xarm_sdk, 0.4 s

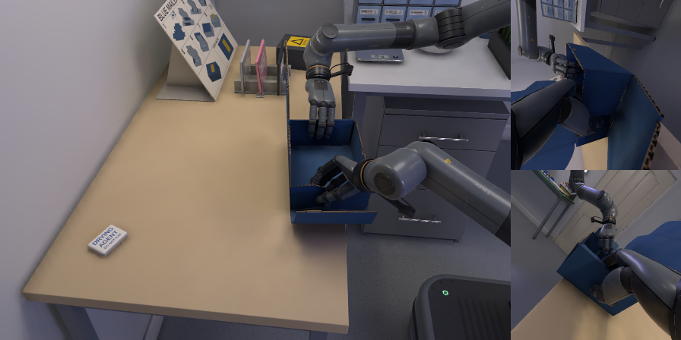R 592 -111 42, 3 36 -93, -16 92 35, 8, tips 17 44 121, 25 68 123, 6 69 123, -15 69 120. L 581 131 40, 69 3 -73, -5 100 0, 0, tips 17 -38 122, 24 -52 124, 6 -50 124, -13 -48 121. Base. Camera 586 866 699, 15 -76 -63, -99 -17 -3
right.set_servo_cartesian([592.3, -110.8, 41.7, 159.6, 5.0, -171.8])
right.set_gripper_position(73)
right.move_thumb(16.9, 43.6, 120.6)
right.move_index(25.5, 68.2, 123.3)
right.move_middle(5.6, 68.6, 123.3)
right.move_ring(-14.5, 68.8, 120.4)
left.set_servo_cartesian([580.6, 131.5, 39.7, 179.8, 43.5, -177.4])
left.set_gripper_position(0)
left.move_thumb(17.1, -37.9, 122.4)
left.move_index(23.9, -52.2, 124.5)
left.move_middle(5.6, -50.1, 123.8)
left.move_ring(-12.7, -47.9, 120.5)
base.move(0.0, 0.0, 0.0)

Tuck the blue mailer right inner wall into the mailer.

right.set_servo_cartesian([593.0, -109.2, 35.8, 166.5, 4.9, -171.7])
right.set_gripper_position(0)
right.move_thumb(20.7, 63.8, 111.0)
right.move_index(24.5, 55.1, 119.3)
right.move_middle(5.6, 61.6, 121.3)
right.move_ring(-14.6, 63.3, 119.2)
left.set_servo_cartesian([579.9, 130.6, 37.4, 179.9, 43.1, -177.6])
left.move_thumb(22.0, -65.0, 109.4)
left.move_index(21.9, -30.2, 112.5)
left.move_middle(5.6, -44.0, 120.3)
left.move_ring(-12.8, -46.2, 119.7)
